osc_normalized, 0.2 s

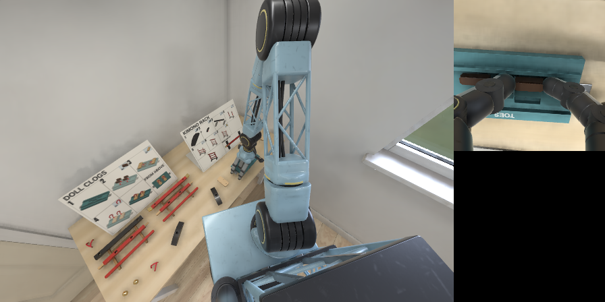R 482 -74 39, 3 -2 -100, -55 83 -3, 29, tips 0 -28 176, 30 97 175, 0 25 178, -30 97 175. Base. Camera 10 183 906, 56 -16 -81, -27 -96 0

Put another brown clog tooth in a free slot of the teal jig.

[0.000, 0.000, 0.000, 0.000, 0.000, 0.000, 0.60, 0.000, -0.027, 0.006, 0.000, 0.000, 0.000, 0.000, 0.031, 0.006, 0.000, 0.000, 0.000, 0.000, 0.000, 0.000]
